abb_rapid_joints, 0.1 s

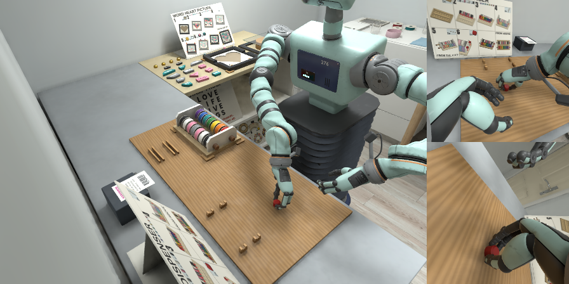R joints 99 -8 -78 36 84 -51 15, 565 244 26, 23 -11 -97, 42 91 0, 14, tips 13 25 104, 21 50 105, 5 52 105. L joints 13 92 -8 109 135 -52 44, 461 321 120, -17 -74 -65, -96 0 26, 30, tips 13 -18 104, 20 -61 106, 5 -61 106. Torso joints 193. Base. Camera 1019 589 704, -44 -65 -62, -80 59 -6
T_ROB_R: MoveAbsJ [98.6,-8.0,-78.4,36.4,83.6,-50.8,14.9], vmax, fine, tool0;
T_ROB_R: g_MoveTo 13.7;
T_ROB_R: Set_thumb [13.0,24.8,104.1];
T_ROB_R: Set_index [20.8,49.9,105.0];
T_ROB_R: Set_middle [5.0,52.3,105.2];
T_ROB_L: MoveAbsJ [12.8,91.8,-8.0,108.8,135.2,-52.1,43.7], vmax, fine, tool0;
T_ROB_L: g_MoveTo 29.8;
T_ROB_L: Set_thumb [12.8,-18.4,104.0];
T_ROB_L: Set_index [19.6,-60.8,105.5];
T_ROB_L: Set_middle [5.3,-60.6,105.6];
Set_torso [192.6];
Set_base [0.0,0.0,0.0];

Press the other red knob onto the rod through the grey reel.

T_ROB_R: MoveAbsJ [102.5,-1.2,-81.0,46.7,86.5,-53.1,21.7], vmax, fine, tool0;
T_ROB_R: g_MoveTo 0.3;
T_ROB_R: Set_thumb [14.8,40.7,98.6];
T_ROB_R: Set_index [19.2,43.6,103.2];
T_ROB_R: Set_middle [4.9,43.5,101.8];
T_ROB_L: MoveAbsJ [13.0,91.8,-8.2,108.8,135.1,-52.0,43.8], vmax, fine, tool0;
T_ROB_L: g_MoveTo 29.9;
T_ROB_L: Set_thumb [12.9,-18.1,104.0];
T_ROB_L: Set_index [19.9,-60.4,105.7];
T_ROB_L: Set_middle [5.2,-60.7,105.9];
Set_base [-0.1,0.0,0.0];
